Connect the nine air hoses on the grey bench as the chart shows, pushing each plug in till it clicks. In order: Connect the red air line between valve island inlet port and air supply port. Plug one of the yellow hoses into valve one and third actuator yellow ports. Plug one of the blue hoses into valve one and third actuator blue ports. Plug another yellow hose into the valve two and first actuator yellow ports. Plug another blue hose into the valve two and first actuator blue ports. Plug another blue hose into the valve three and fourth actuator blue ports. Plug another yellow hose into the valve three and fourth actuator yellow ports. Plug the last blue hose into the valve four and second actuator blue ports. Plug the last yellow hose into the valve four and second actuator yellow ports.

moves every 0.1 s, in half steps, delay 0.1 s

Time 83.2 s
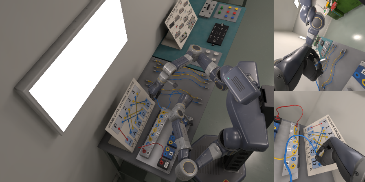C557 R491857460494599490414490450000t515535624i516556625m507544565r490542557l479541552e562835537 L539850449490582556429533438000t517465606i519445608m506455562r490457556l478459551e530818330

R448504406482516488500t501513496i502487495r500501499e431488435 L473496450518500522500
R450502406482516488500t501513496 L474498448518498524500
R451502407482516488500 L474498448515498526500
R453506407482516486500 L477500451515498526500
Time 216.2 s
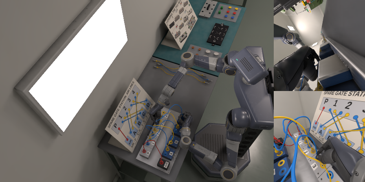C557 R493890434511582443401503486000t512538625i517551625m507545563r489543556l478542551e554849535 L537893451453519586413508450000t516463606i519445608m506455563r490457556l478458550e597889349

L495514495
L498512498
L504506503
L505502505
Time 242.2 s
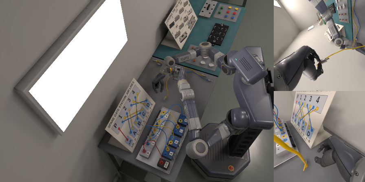C557 R500895502510582443402500482009t515530624i516564626m507543574r490540566l479539559e591861568 L521816488428521566434509425000t517464607i519446608m507455563r490457555l478458551e546820359

L495492487
L495492485
L493492484
L493492486
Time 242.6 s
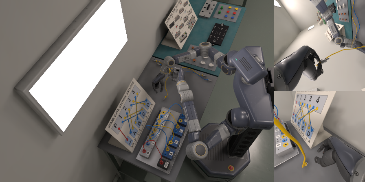C557 R500895502510582443402500482009t515530624i516564626m507543574r490540566l479539559e591861568 L519815485428521566434509425000t517464607i519446608m507455563r490457555l478458551e546823358

L495490487
L495492487
L496494491
L497496493
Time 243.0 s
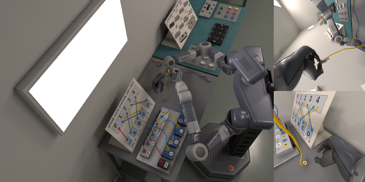C557 R500895502510582443402500482009t515530624i516564626m507543574r490540566l479539559e591861568 L517813482428521566434509425000t517464607i519446608m507455563r490457555l478458551e546826357

hold
L502498498
hold
hold
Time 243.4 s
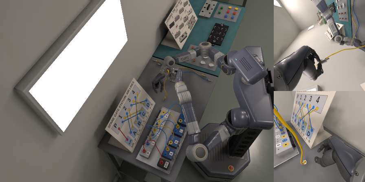C557 R500895502510582443402500482009t515530624i516564626m507543574r490540566l479539559e591861568 L517813481428521566434509425000t517464607i519446608m507455563r490457555l478458551e546827357

R507502497496496507500
R511506496493490513500
R517510495488486520500
R522514494485482525500
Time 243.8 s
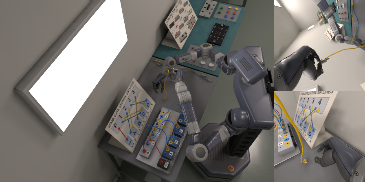C557 R500896502508581442402495479009t515530624i516564626m507543574r490540566l479539559e593865568 L517813482428521566434509425000t517464607i519446608m507455563r490457555l478458551e546827357

R522516492484480529500e536566473
R522518492484480529500e529562467
R522518492484480529500
R522516490484480527500
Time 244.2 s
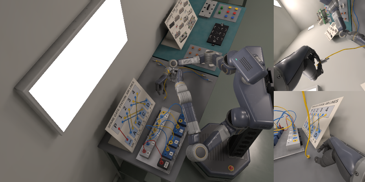C557 R505900500500573432411469466009t515530624i516564626m507543574r490540566l479539559e601879562 L517813482428521566434509425000t517464607i519446608m507455563r490457555l478458551e546827357

R519514487487482522500
R517510485491488516500
R516506481494494509500
R513502478
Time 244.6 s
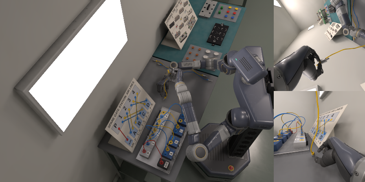C557 R508902497498567426420454461009t515530624i516564626m507543574r490540566l479539559e605888555 L517813482428521566434509425000t517464607i519446608m507455563r490457555l478458551e546827357

R510500480
R509498484
R508498489
R505498493
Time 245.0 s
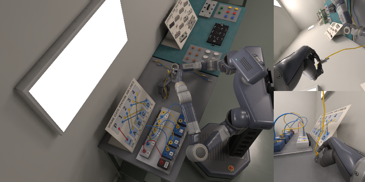C557 R510903493498566425421453461009t515530624i516564626m507543574r490540566l479539559e607890553 L517813482428521566434509425000t517464607i519446608m507455563r490457555l478458551e546827357

hold
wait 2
Rt500505500i500494500
hold
Rt500505500i501493500
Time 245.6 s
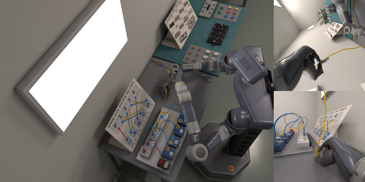C557 R511903492498566425421453461007t515531624i515562626m507543574r490540566l479539559e607890553 L517813482428521566434509425000t517464607i519446608m507455563r490457555l478458551e546827357

Rt500502499i501496499
Rt500507498i501492497m500500499r500501499l500500499
Rt501511496i502489495m500500497r500500497l500500497
Rt502513496i502488496l501500497
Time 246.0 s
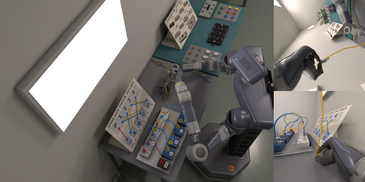C557 R511903492498566425421453461003t515533624i516558626m507543574r490540566l479539559e607890553 L517813482428521566434509425000t517464607i519446608m507455563r490457555l478458551e546827357

Rt502513496m500500497r500500497
Rm500500497r500500497l501501498
Rm500500497l500500498
Rm500500497r500500497l500500498
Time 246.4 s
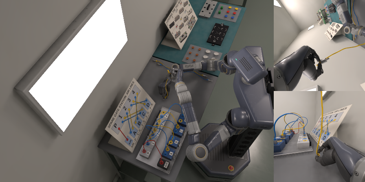C557 R511903492498566425421453461001t515535624i516557626m507544571r490540562l479539556e607890553 L517813482428521566434509425000t517464607i519446608m507455563r490457555l478458551e546827357

Rm500500497r500500497l500500498
hold
Rm500500497r499501498l500501498
hold
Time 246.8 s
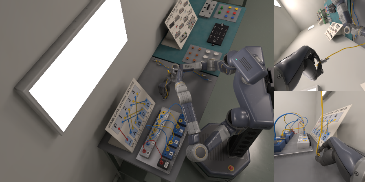C557 R511903492498566425421453461001t515535624i516557626m507544567r491540559l479540553e607890553 L517813482428521566434509425000t517464607i519446608m507455563r490457555l478458551e546827357

hold
R502496498t503512496m500501498r500501499l500501499
R502494498
R502490498
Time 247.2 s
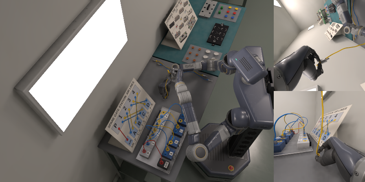C557 R511902492498566425421453461001t515535624i516557626m507544564r490541557l478541552e607890553 L517813482428521566434509425000t517464607i519446608m507455563r490457555l478458551e546827357

R502482498502500498500i502488495r500501499e493486515
R499474496503504495500e492480521 L503500496
R496468489506508491500e487472524 L504502491
R495462483509510485500 L507506483
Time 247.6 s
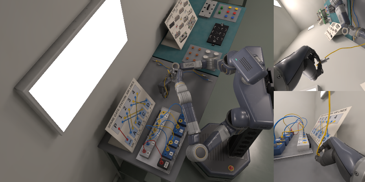C557 R510898492498568427419456461001t516535624i517557625m507545563r490542556l478541551e606888556 L517813481428521566434509425000t517464607i519446608m507455563r490457555l478458551e546827357

R493458476512514480500 L509510473
R489458471513518476500 L511516464
R486460467515520475500 L515518458
R484462460515520475500 L515520456
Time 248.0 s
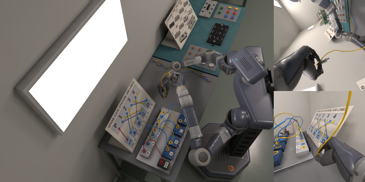C557 R508890487502574433409473468001t516535624i517557625m507545563r490542556l478541551e600877563 L519816475428521566434509425000t517464607i519446608m507455563r490457555l478458551e549831352

R479466451513520476500e424404513 L515522454
R477474444513518476500 L515524454
R473478440510516480500 L517524455
R472484437509514484500 L519526457
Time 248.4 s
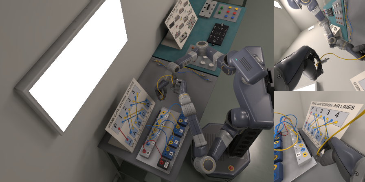C557 R503884476507581441403493478001t516535624i517557625m507545563r490542556l478541551e585857566 L522821465428521566434509425000t517464607i519446608m507455563r490457555l478458551e556840345

R470488435506512489500 L520530459
R470494435504508493500e438472453 L520532463
R472500437e445480450 L521532466
R473502440e451488449 L523532466
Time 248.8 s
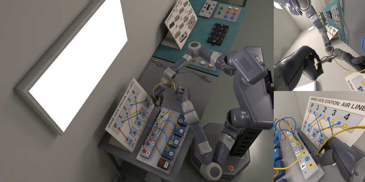C557 R496882462510582444401502485001t516535624i517557625m507545563r490542556l478541551e569848557 L526828456428521566434509425000t517464607i519446608m507455563r490457555l478458551e565851340

R479502443 L523534466
R488500447 L523534466
R501500453 L523534468t502491496i502508496
R512502462 L523534468t501492496i501507496
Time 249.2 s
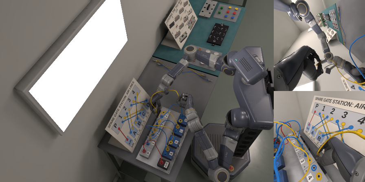C557 R492883450510582444401502485001t516535624i517557625m507545563r490542556l478541551e560846547 L530835449428521566434509425000t517464607i519446608m507455563r490457555l478458551e576862337

R518502469 L520536471500500500500i501507496
R521502476 L517538477
R520502484t500511497r500501499e495494493 L511542484
R516502489 L506546491t502491496i502508496
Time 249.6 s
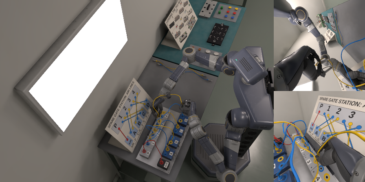C557 R496884443510582444401502485001t516535624i517557625m507545563r490542556l478541551e558846544 L534844442428520566434509425000t517464607i519446608m507455563r490457555l478458551e589873338

R509500496 L503550496
L500552500t502492496i501507496
L498552502e526538524
L499552504t502490495i501508495
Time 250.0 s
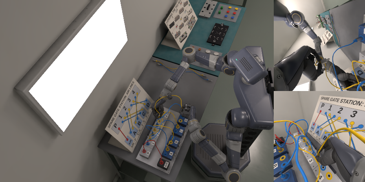C557 R497884442510582444401502485001t514535624i517557625m507545563r490543556l478541551e558846543 L534855442428520566434509425000t517464607i519446608m507455563r490457555l478458551e598882342

L499550504t501492496
L500550502i501507496
L500550502t502490495i500508495
L500548502t502492496i500507496
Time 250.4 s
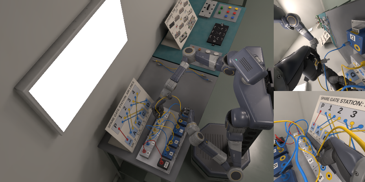C557 R497884442510582444401502485001t514535624i517557625m507545563r490543556l478541551e558846543 L533866442428520566434509425000t517464607i520446608m507455563r490457555l478458551e605889348

L502542502
L502534500
L502524500
L502514500
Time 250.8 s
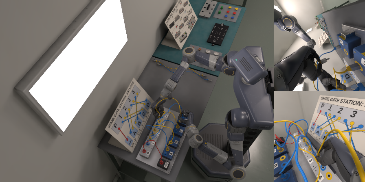C557 R497884442510582444401502485001t514535624i517557625m507545563r490543556l478541551e558846543 L533874442428520566434509425000t517464607i519446608m507455563r490457555l478458551e610892351

L502508500
hold
hold
hold
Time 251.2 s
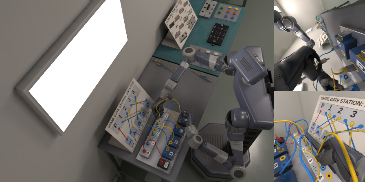C557 R497884442510582444401502485001t514535624i517557625m507545563r490543556l478541551e558846543 L533876442428521566434509425000t517464607i519446608m507455563r490457555l478458551e611893352

hold
hold
R504498501 L504498503
hold
L502500502
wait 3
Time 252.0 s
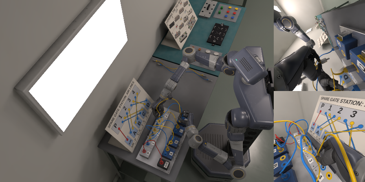C557 R497884442510582444401502485001t514535624i517557625m507545563r490543556l478541551e558846544 L533877443428521566434509425000t517464607i519446608m507455563r490457555l478458551e611892352

Le493478476
L504498501e484450448
Le478436438
Le477434444
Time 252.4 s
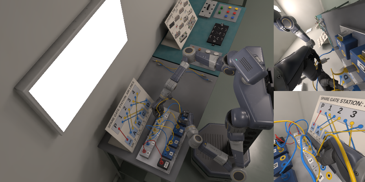C557 R497884442510582444401502485001t514535624i517557625m507545563r490543556l478541551e558846544 L533876443428521566434509425000t517464607i519446608m507455563r490457555l478458551e610887346

Le475434452
Le473436460
Le472438468
Le473442472
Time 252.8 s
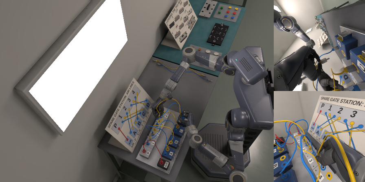C557 R497884442510582444401502485001t514535624i517557625m507545563r490543556l478541551e558846544 L533876443428521566434509425000t517464607i519446608m507455563r490457555l478458551e605873335

Le474446478
Le473448484
hold
hold
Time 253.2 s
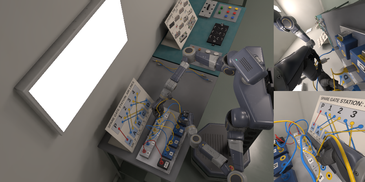C557 R497884442510582444401502485001t514535624i517557625m507545563r490543556l478541551e558846544 L533877442428521566434509425000t517464607i519446608m507455563r490457555l478458551e599860330

hold
R502500502502500498500 L502500500
R502500500504500493500 L502510502
R500502498507500485500 L501520504
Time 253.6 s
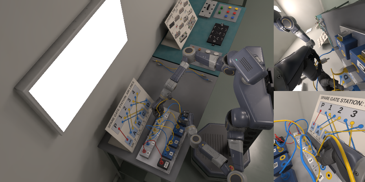C557 R497884442511583445401503485001t514535624i517557625m507545563r490543556l478541551e557845543 L533877442428521566434509425000t517464607i519446608m507455563r490457555l478458551e599859330

R496508497511500476500 L499532504
R497512495514500472500 L499540504
R499512496511500478500 L500538502
R500512498507500485500 L502530500
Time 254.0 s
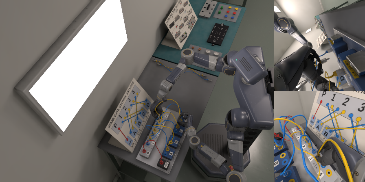C557 R497886441526584452403522486001t514535624i517557625m507545563r490543556l478541551e554843537 L532884443428521566434509425000t517464607i519446608m507455563r490457555l478458551e599864331

R502510500 L502518502
R502508502 L502508502
R502504502 L504504503
hold
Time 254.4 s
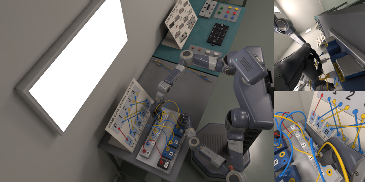C557 R497889441530584454404527487001t514535624i517557625m507545563r490543556l478541551e552843534 L532888443428521566434509425000t517464607i519446608m507455563r490457555l478458551e600867333

hold
L502498500
hold
R504500503 L502500500
L502502498
R504502501e500496500
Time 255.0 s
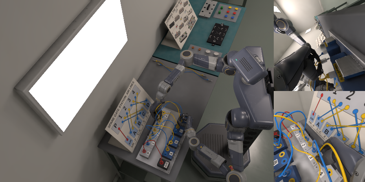C557 R497889441529584454404526487001t514535624i517557625m507545563r490543556l478541551e552843534 L532888443428521566434509425000t517464607i519446608m507455563r490457555l478458551e600867333

R502502500 L504502501
R502504500 L504504501
R504508503 L502506500
R504506503 L502504498
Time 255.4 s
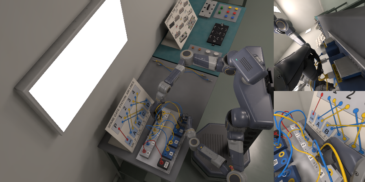C557 R497889441529584454404526487001t514535624i517557625m507545563r490543556l478541551e552843534 L533889443428521566434509425000t517464607i519446608m507455563r490457555l478458551e601867333

R502502502 L504502499
L507502497
R502502500 L507502497
L504502499t501491495i501508495
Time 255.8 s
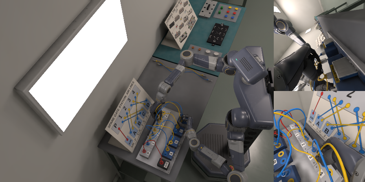C557 R497891441529584454404526487001t514535624i517557625m507545563r490543556l478541551e552843534 L533890442428521566434509425000t517464607i519446608m507455563r490457555l478458551e602868333

Lt502490494i502509494
Lt502488494i502510494
Lt503487493i502512493
Lt502486492i499514491
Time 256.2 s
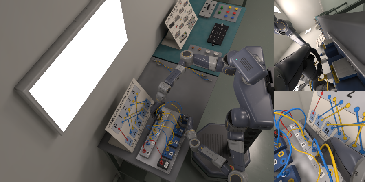C557 R497891441529584454404526487001t514535624i517557625m507545563r490543556l478541551e552843534 L533890442428521566434509425000t517464607i522445609m507455563r490457555l478458551e603868333

Lt503485491i500515490
Lt503487492i502513491
Lt503485491i502514490
Lt503486492i502514491
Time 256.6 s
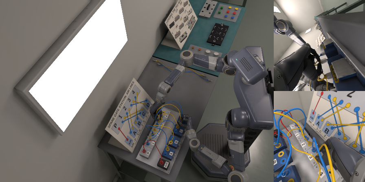C557 R497891441529584454404526487001t514535624i517557625m507545563r490543556l478541551e552843534 L533890442428521566434509425000t516464607i519445609m507455563r490457555l478458551e603868333

Lt503490495i502510494l500500499
R502506502 L500504500t503492496i501508496
R502510502 L498512498498500500500t502491495i499509494
R502514502 L495516495t502490494i497511493
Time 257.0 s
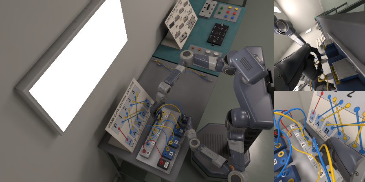C557 R497891441529584453404526487001t514535624i517557625m507545563r490543556l478541551e552844534 L534890442428521566434510426000t517464607i524445610m507455563r490457555l478458551e602868333

R502516502 L497516495t503488493i501512492
Lt504487493i503513492l500500501
L498508500t504485492i503515491
R501508504 L498508500498500500500t504485491i503515490
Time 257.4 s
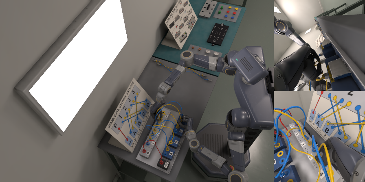C557 R497892441529583453404526487002t515534624i517556625m507545563r490543556l478541551e553844534 L533892441428521566434509426000t515464607i519445609m507455563r490456555l478458550e603868333

hold
Ll501500500
L496508499
Rt501513496i501488496
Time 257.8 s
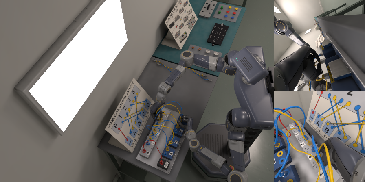C557 R497892441529583453404526487002t516534624i517556625m507545563r490543556l478541551e553845534 L533892442428521567434509426000t515463606i519445609m507455563r490456555l478458551e602868333

R502506502t501510497i501492497m500500501r500500502l500500501 L496506497t504488493i502512492m500500502r500501502l501501501
R502504502t500503498i500499499m500500504r500499504l501499503 Lt503497497i500502496m500501506r500504504l501502504
R502500502t500498500i499506501m499500507r500498508l501498507 L498504498t503504501i499494499m500501510r500502508l500501505
R502498500t499497500i498507501m499499509r500499505l500499504 L498502500t503506502i499493500m500501509r500501505l500502507
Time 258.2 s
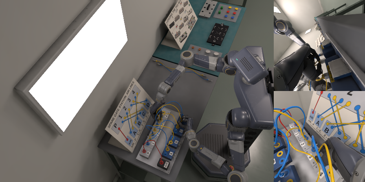C557 R497892441529583453404526487002t516534624i517556625m507545564r490543557l478541552e553845534 L533892442429522567434509426000t515463606i519444609m507455564r490457557l478459552e602868333

R502494500i498506501 L500498500t502507502i499493500m500501504r500500503
R504492501t499498500m500499504r500500502l500500502 Lt501506500i499497500m500500502r500500502l501501503
R504492501t500499500i500501500m500500502l500500502 Lr500500502
Ri500499499 Lt501504500i500501500r500500502
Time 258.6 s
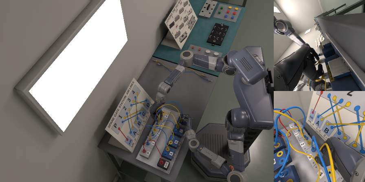C557 R497891442529584454404526487008t515531624i515564626m506543573r490541563l478540557e553844534 L533892441428522566434509426007t518468607i518436608m507457573r490459563l478461559e602868333

Rr500500502l500500501 Lr500500502
hold
Rr500499501
Rl501499501 Lt500503501
R502500500499500504500 L498500500
R504500503496500509500 L498502502502500500500
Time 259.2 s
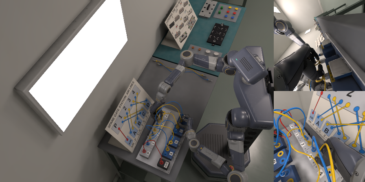C557 R497891442529584454404526487008t515530624i515563625m506544574r490540566l478539559e553844534 L533892442428522566434509426008t518469606i518437608m507457574r490459566l479461559e602868333

R505498505493500517500 L497502504
R505500507489500522500e518512532 L497502504
R505500507487500524500 Lt501502501
R505498505490500520500
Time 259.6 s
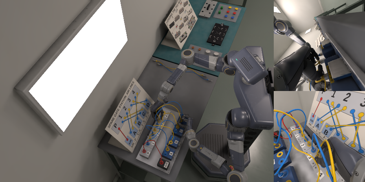C557 R497891442522584450402517486008t515530624i515563625m506544574r490540566l479539560e555846539 L533892442428521566434509426008t517470606i518437608m507457574r490459566l479461559e602868333

R505498503493500515500
R504498501496500507500 Lt501501500
hold
hold
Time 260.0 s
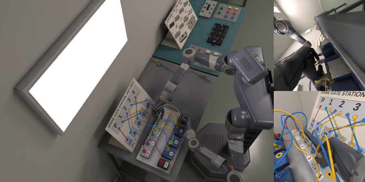C557 R497891443510583445401503485008t515530624i515563625m506544574r490540566l479539560e558849543 L533892442428521566434509426008t517470607i518437608m507457574r490459566l479461559e601868333

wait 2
Rt500504500i500497500 Lt501497500i501505500
hold
Rt500504500 Lt500496500i500505500
Rt500504500i500497500 Li499500500
